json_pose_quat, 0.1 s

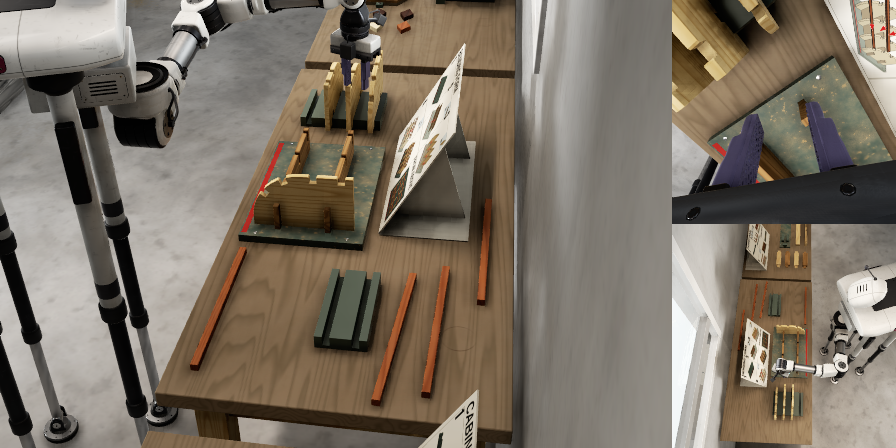R 734 196 178, 0 0 -100, 74 -67 0, 38. Base. Camera 371 -1663 1125, 13 80 -58, 98 -18 -3
{"arm": {"position": [0.734, 0.196, 0.178], "rotation": [0.003, 0.914, 0.405, 0.000], "gripper": 0.038}, "base": [0.000, 0.000, 0.000]}

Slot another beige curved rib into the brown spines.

{"arm": {"position": [0.757, 0.240, 0.173], "rotation": [0.003, 0.878, 0.479, 0.000]}}
